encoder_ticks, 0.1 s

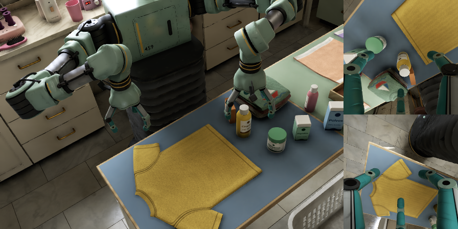R joints 93 51 -71 125 -126 134 117, 387 -229 970, 0 0 -100, -1 100 0, 92, tips 0 -59 147, 45 26 147, -45 26 147. L joints 105 24 -94 88 -114 113 -64, 529 105 972, 0 0 -100, 0 -100 0, 127, tips 0 72 147, 62 -36 147, -62 -36 147. Torso joints 276. Base. Camera 1143 -354 1704, -68 23 -70, 43 89 -12
3109,2623,1235,3471,618,3575,3374,92,0,-59,147,45,26,147,-45,26,147,3247,2325,976,3047,756,3337,1319,127,0,72,147,62,-36,147,-62,-36,147,276,0,0,2048

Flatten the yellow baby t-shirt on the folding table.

3098,2619,1235,3476,614,3568,3380,74,0,-51,147,35,20,147,-35,20,147,3260,2312,977,3047,766,3343,1292,111,0,65,147,53,-31,147,-53,-31,147,276,0,0,2048
